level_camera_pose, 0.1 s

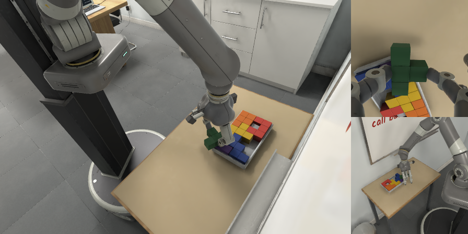R 67 555 415, -2 100 4, -44 -4 90, 52, tips 0 -39 175, 30 94 176, 0 37 178, -30 95 176. Base. Camera 646, -9 74 67, 99 12 0
R517639354498600504456496590052t500500500i500500500m500500500r500500500 B500500500

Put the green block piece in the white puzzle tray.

R532639352499600503437496578038t500525493m500462487
